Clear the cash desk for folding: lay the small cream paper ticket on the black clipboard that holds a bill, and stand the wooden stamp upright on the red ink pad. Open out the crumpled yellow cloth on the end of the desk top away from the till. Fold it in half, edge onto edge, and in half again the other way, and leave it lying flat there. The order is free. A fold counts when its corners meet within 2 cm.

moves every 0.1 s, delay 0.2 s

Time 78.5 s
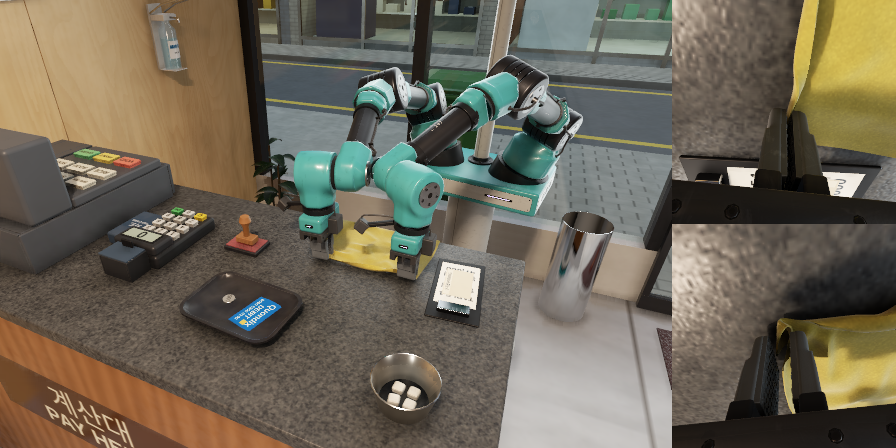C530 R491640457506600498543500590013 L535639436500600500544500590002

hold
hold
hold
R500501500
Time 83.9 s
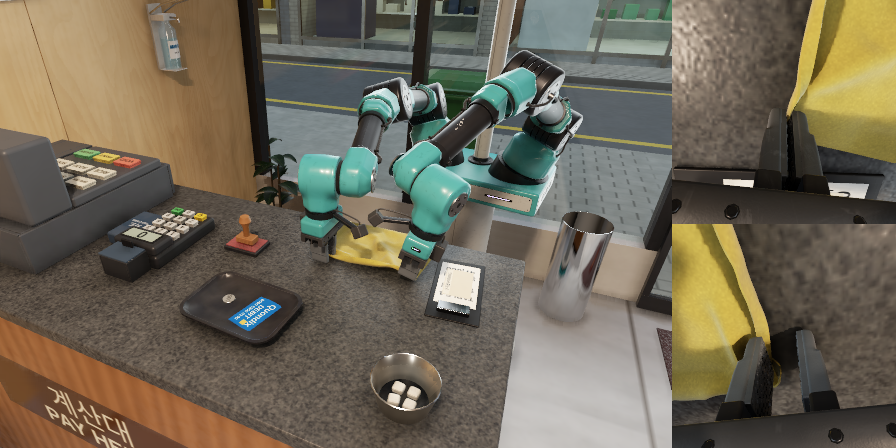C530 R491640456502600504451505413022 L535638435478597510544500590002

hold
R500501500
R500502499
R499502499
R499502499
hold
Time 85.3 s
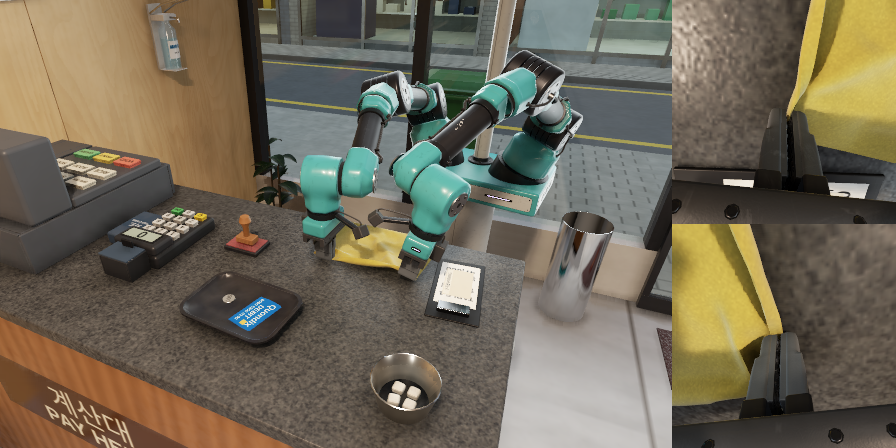C530 R492642458502600504451505413001 L535638435478597510544500590002

hold
hold
hold
R500498501500502500500 L500497500
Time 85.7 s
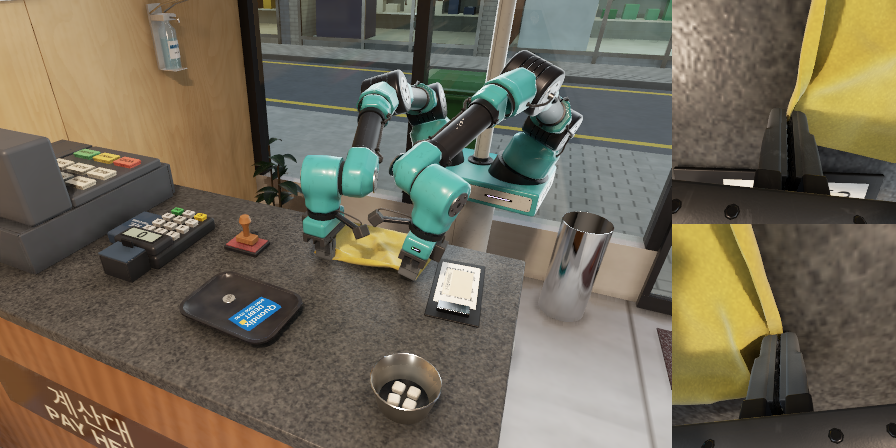C530 R492642458502600504451505413001 L535638435478597510544500590002

R500493501499505501500 L500493500
R500487500497510501500 L500488500
R499482499497517502500 L500485500
R499483500498527502500 L500485500
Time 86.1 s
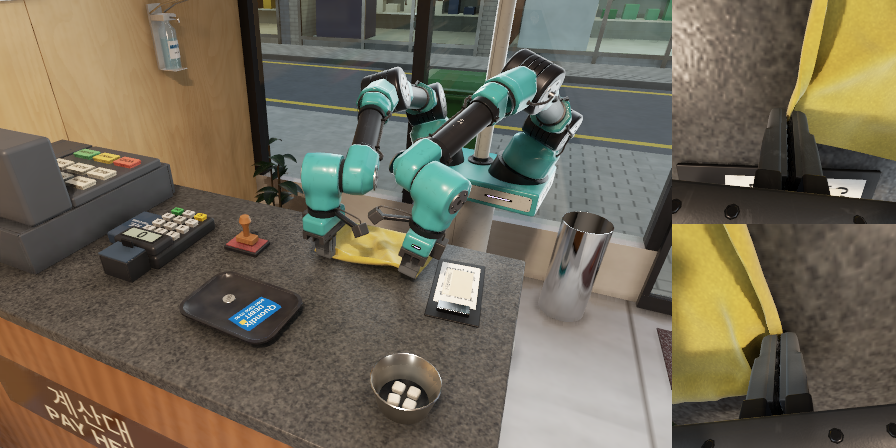C530 R493640458502600503446503416001 L535636436478597510544500590002

R498484501499534501500 L500487500
R497485502500539500500 L500488500
R497487501500541500500 L500489499
R497488501500542500500 L500490499
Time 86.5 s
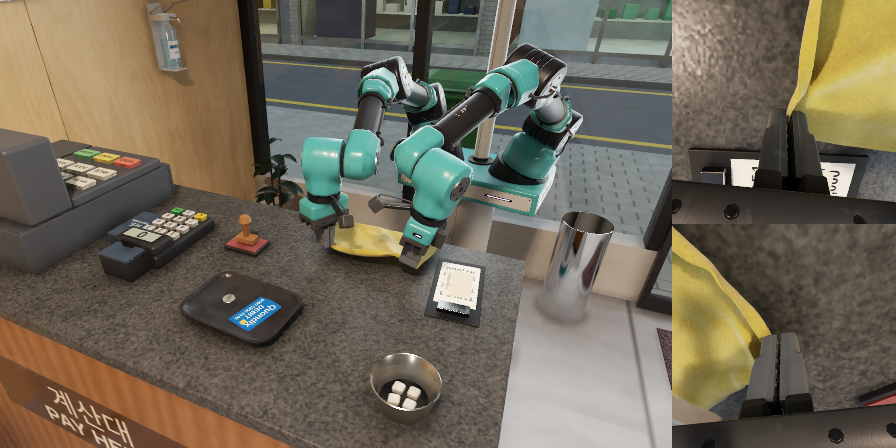C530 R492632459500600500416500446001 L535630436478597510544500590002

R496490501500542500500 L500492500500500499500
R495492501500543500500 L500493501499500498500
R495495502500542500500 L500495500499500497500
R494496502500542500500 L500496500499500496500
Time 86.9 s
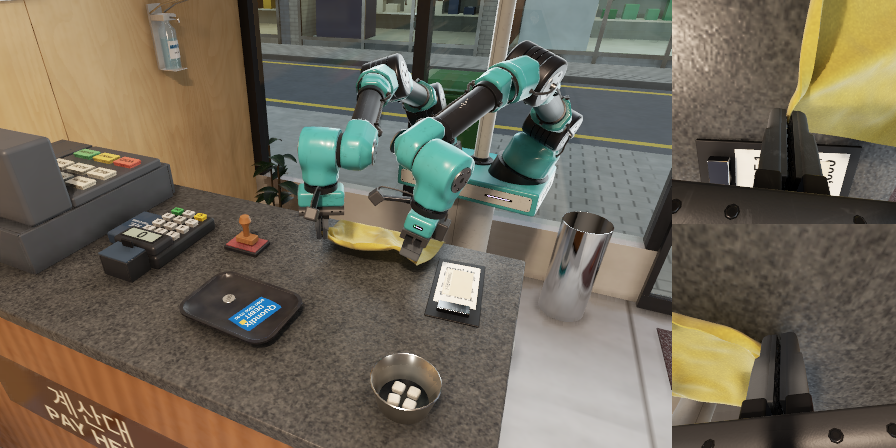C530 R490628459500600500400500506001 L535626435479597510544500590002

R494496502500542500500 L500498500498500496500
R494497502500542500500 L500498500498500497500
R494497502500542500500 L500498500498500496500
R494499501500541500500 L500499500498500495500
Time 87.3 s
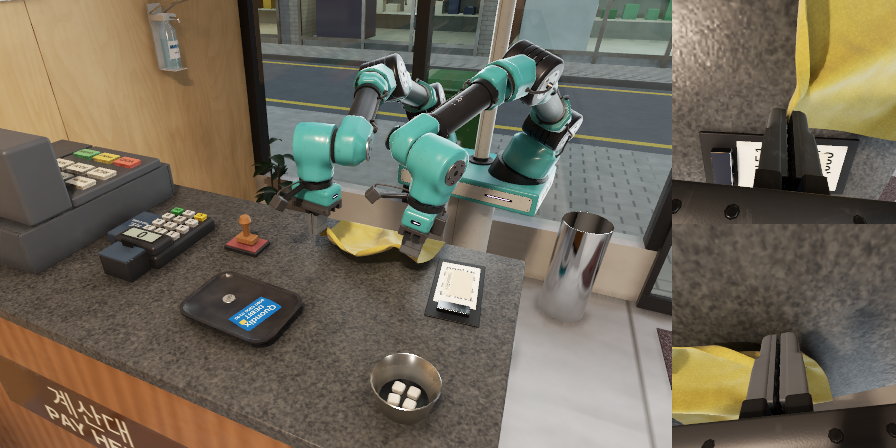C530 R488626460500600500423500564001 L535625436484598508543500590002

R494499501500541500500 L500500501498500495500
R494499502500541500500 L500501500498500495500
R493499503500541500500 L499501500498500495500
R493500502500539500500 L500501500497500495500
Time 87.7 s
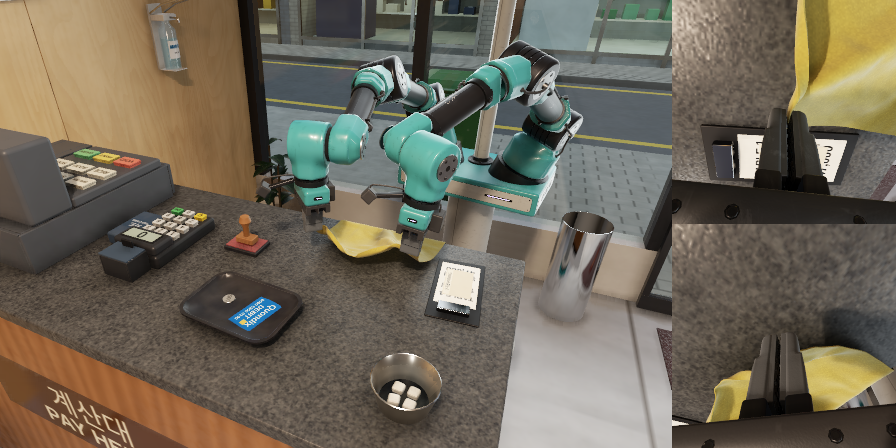C530 R486625461500600500468500595001 L535624435490599505543500590002

R494501502500537500500 L500500500497501495500
R495500501500529500500 L500500500498501496500
R497500501500519500500 L500501500499500497500
R499500500500509500500
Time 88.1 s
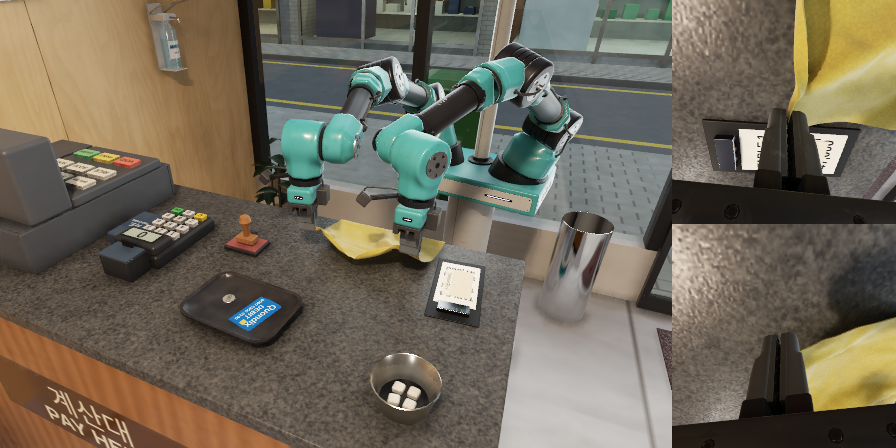C530 R482625462500600500532500595001 L535625436498600501544500590002

hold
hold
hold
hold
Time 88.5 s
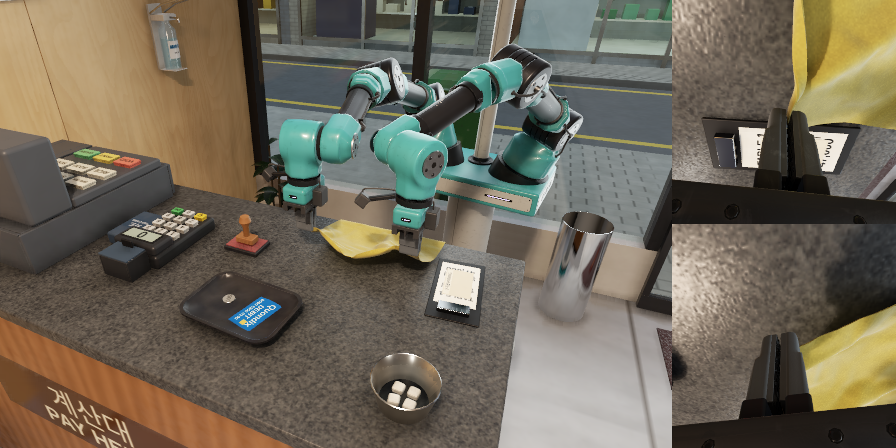C530 R482625462500600500543500590001 L535625436500600500544500590002

hold
R498501498498501501500 L499501498499500501500
R496502495496501502500 L497502495497500502500
R493503492493500504500 L496504491495500502500
R491505488489500505500 L494505488493500503500
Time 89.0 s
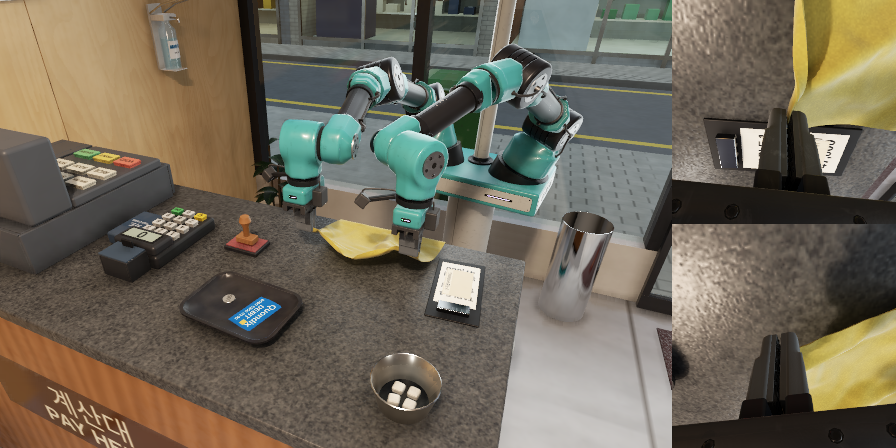C530 R481625461499600498544502590001 L535625435499600499543501590002

R488506485487500506500 L493506485491500504500
R487507483486500507500 L492507483490500505500
R487507482485500507500 L492508482490500505500
R488507482486500507500 L491508482490500505500
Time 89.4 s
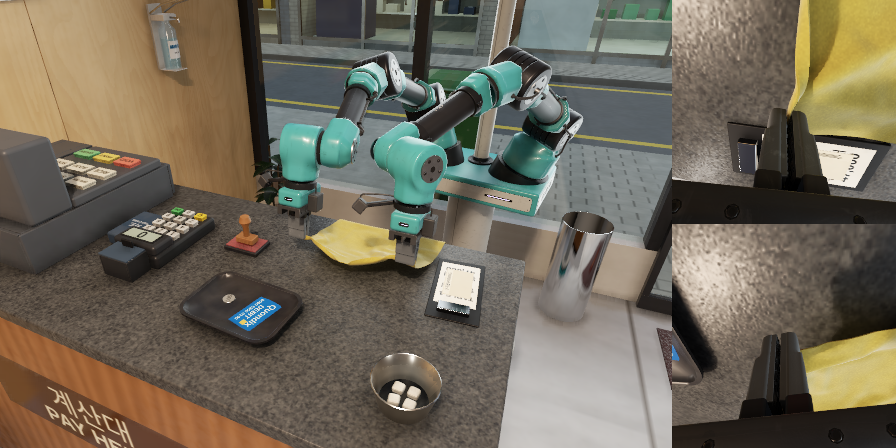C530 R478627457493599485543517589001 L532627430495599490543511590002

R488510482487500506500 L491510482491501504500
R488512481489500505500 L491512481492500504500
R488513481490500505500 L491513480493500504500
R490513481490500505500 L491512481493500503500
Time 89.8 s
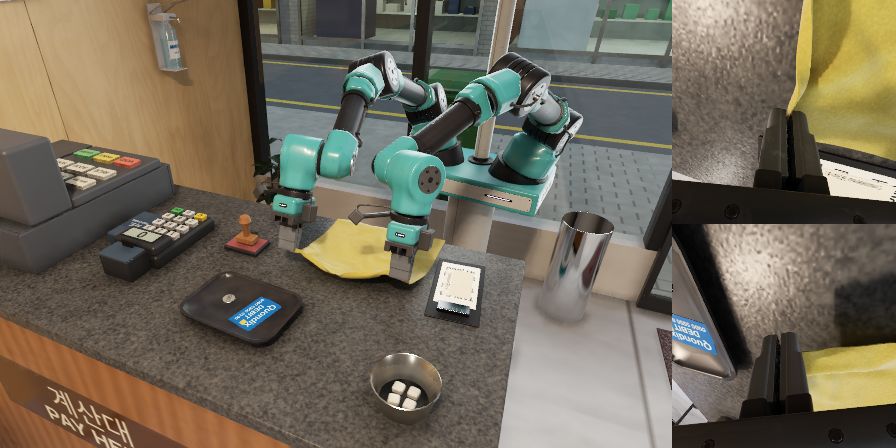C530 R472631449483592466540538583001 L529631422488596476542526587002

R491513482491500504500 L491512482494500503500
R491511484493500503500 L492511484495500503500
R493508489495500503500 L495508488496500502500
R496505494496500502500 L497504493497500501500
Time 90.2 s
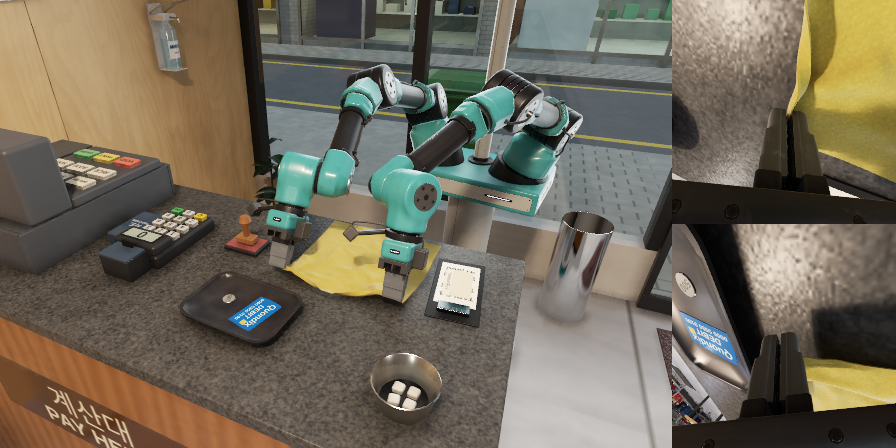C530 R468636441477585453537552577001 L525636414484593467540536584002

R499502497 L498502497
hold
hold
hold
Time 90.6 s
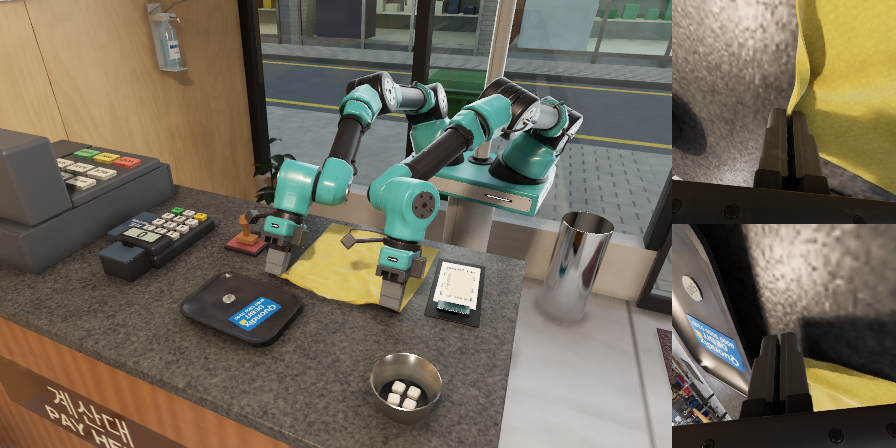C530 R466639438475582449536557574001 L523639411482591464540541582002

R499499498500500500525 L500499498500500500524
R498498496 L499498496
R497497495 L497498495
R497496494 L496497493
R497495493 L496496492
